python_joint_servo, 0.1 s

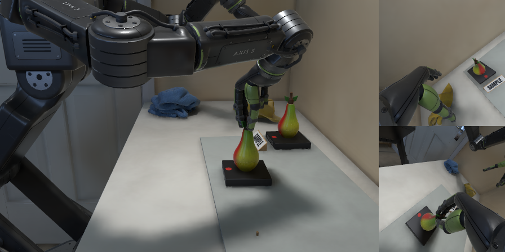R joints 68 42 -66 75 109 -88 -81, 490 -201 140, 0 0 -100, -35 94 0, 8, tips 15 34 125, 24 56 126, 6 58 125, -10 40 66, -21 39 59. L joints 65 33 -48 104 42 -98 48, 548 156 251, 0 0 -100, -100 0 0, 96, tips 15 12 123, 21 -106 124, 4 -106 125, -13 -107 122, -28 -104 102. Torso joints 389. Base. Camera 391 -930 382, -4 95 -32, 100 4 -1
right.servo_j([1.191, 0.738, -1.158, 1.310, 1.904, -1.536, -1.416])
right.gripper.move(0.008)
right.move_thumb(0.015, 0.034, 0.125)
right.move_index(0.024, 0.056, 0.126)
right.move_middle(0.006, 0.058, 0.125)
right.move_ring(-0.010, 0.040, 0.066)
right.move_little(-0.021, 0.039, 0.059)
left.servo_j([1.131, 0.575, -0.833, 1.822, 0.742, -1.714, 0.839])
left.gripper.move(0.096)
left.move_thumb(0.015, 0.012, 0.123)
left.move_index(0.021, -0.106, 0.124)
left.move_middle(0.004, -0.106, 0.125)
left.move_ring(-0.013, -0.107, 0.122)
left.move_little(-0.028, -0.104, 0.102)
torso.move(0.389)
base.move(0.000, 0.000, 0.000)

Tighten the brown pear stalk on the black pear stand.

right.servo_j([1.186, 0.737, -1.158, 1.307, 1.902, -1.533, -1.421])
right.gripper.move(0.000)
right.move_thumb(0.017, 0.049, 0.118)
right.move_index(0.021, 0.044, 0.122)
right.move_middle(0.005, 0.047, 0.121)
right.move_ring(-0.010, 0.040, 0.063)
right.move_little(-0.021, 0.039, 0.057)
